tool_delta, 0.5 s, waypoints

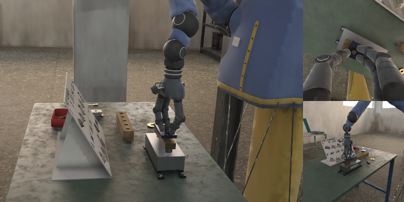R 84 449 1207, -1 100 0, -57 -1 83, 16, tips 0 -20 177, 15 19 178, -15 19 178. Base. Camera 604, 2 29 96, 100 -5 0

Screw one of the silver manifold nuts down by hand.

R498501500500501394501t500501500i500501500m500500500 B500500500
